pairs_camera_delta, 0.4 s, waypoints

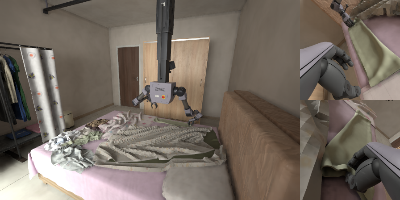R 640 405 1975, -5 96 27, -89 -17 41, 1, tips 17 46 118, 22 61 123, 5 62 123, -12 65 122, -32 66 109. L 73 138 2199, 7 92 38, -95 -5 30, 50, tips 15 -14 125, 23 -79 126, 5 -79 125, -14 -79 122, -35 -79 110. Base. Camera 1380, 1 -97 -25

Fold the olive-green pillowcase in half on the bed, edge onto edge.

R: position x=-7 y=-1 z=+3 rotation rx=+0.0 ry=+0.0 rz=+0.1 grip=-1 thumb thumb_x=+2 thumb_y=+16 thumb_z=-6 index index_x=-1 index_y=-14 index_z=-5 middle middle_x=+0 middle_y=-8 middle_z=-2 ring ring_x=+0 ring_y=-7 ring_z=+0 little little_x=+1 little_y=-7 little_z=+0 | L: position x=-1 y=+0 z=+0 grip=+1 thumb thumb_x=+0 thumb_y=+1 thumb_z=+0 index index_x=+0 index_y=+0 index_z=+0 middle middle_x=+0 middle_y=+0 middle_z=+0 ring ring_x=+0 ring_y=+0 ring_z=+0 little little_x=+1 little_y=+1 little_z=+0 | base forward=+0 left=+0 turn_left=+0.0
